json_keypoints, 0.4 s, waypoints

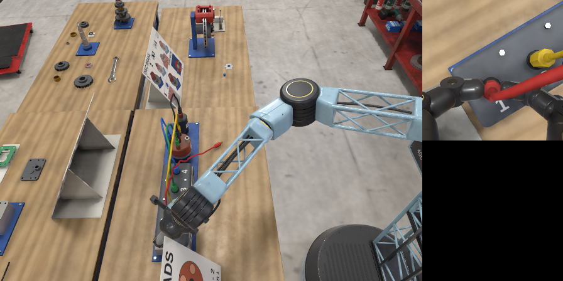R 915 89 972, 37 -21 -90, -50 -87 0, 16, tips 0 -22 156, 30 98 175, 0 18 159, -30 96 176. Camera 721 516 1928, 6 -64 -77, -100 -6 -3
{"arm": {"points": [870.6, 114.9, 1080.1, 924.0, 105.2, 971.6, 905.9, 73.7, 971.6], "thumb": [0.0, -21.5, 156.1], "index": [30.3, 97.7, 175.5], "middle": [0.0, 18.1, 158.7], "ring": [-30.3, 95.9, 176.1]}}

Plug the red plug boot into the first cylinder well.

{"arm": {"points": [869.8, 115.2, 1072.1, 919.2, 98.9, 963.5, 908.6, 80.5, 963.5], "thumb": [0.0, -6.1, 148.8], "index": [30.3, 98.0, 175.4], "middle": [0.0, -7.2, 143.9], "ring": [-30.3, 95.5, 176.2]}}
